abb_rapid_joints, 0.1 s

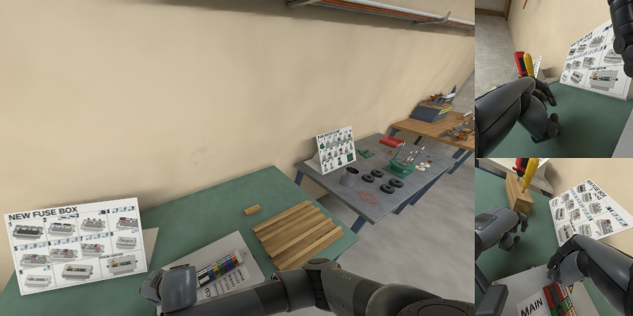R joints 29 17 -78 112 8 -68 40, 345 164 938, 0 0 -100, 60 80 0, 0, tips 17 39 123, 24 55 124, 6 54 124, -13 41 59. L joints -37 27 -39 103 -78 -81 150, 297 296 870, 60 31 -74, -16 -85 -50, 5, tips 18 -31 108, 25 -61 109, 6 -44 74, -13 -40 66. Torso joints 792. Base. Head -14 34. Camera 136 -22 1565, 80 -20 -56, -25 -97 0
T_ROB_R: MoveAbsJ [29.2,17.4,-78.1,111.7,8.1,-68.0,40.4], vmax, fine, tool0;
T_ROB_R: g_MoveTo 0.0;
T_ROB_R: Set_thumb [16.8,39.3,123.5];
T_ROB_R: Set_index [24.2,54.9,124.5];
T_ROB_R: Set_middle [5.6,53.7,124.3];
T_ROB_R: Set_ring [-13.4,41.3,59.3];
T_ROB_L: MoveAbsJ [-37.1,27.0,-39.0,102.5,-78.0,-80.9,150.4], vmax, fine, tool0;
T_ROB_L: g_MoveTo 5.2;
T_ROB_L: Set_thumb [17.7,-30.8,107.9];
T_ROB_L: Set_index [25.2,-61.2,109.1];
T_ROB_L: Set_middle [5.6,-43.9,74.5];
T_ROB_L: Set_ring [-13.1,-40.1,66.3];
Set_torso [791.5];
Set_base [0.0,0.0,0.0];
Set_head [-14.4,34.3];

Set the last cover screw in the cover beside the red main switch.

T_ROB_R: MoveAbsJ [29.2,17.4,-78.1,111.5,8.0,-67.9,40.4], vmax, fine, tool0;
T_ROB_R: Set_thumb [17.0,43.2,122.1];
T_ROB_R: Set_index [24.2,52.8,123.4];
T_ROB_R: Set_middle [5.6,50.5,122.8];
T_ROB_R: Set_ring [-13.3,41.3,59.6];
T_ROB_L: g_MoveTo 5.0;
T_ROB_L: Set_thumb [17.7,-31.0,107.8];
T_ROB_L: Set_index [25.5,-61.1,109.2];
T_ROB_L: Set_middle [5.6,-44.0,74.1];
T_ROB_L: Set_ring [-13.3,-40.0,66.1];
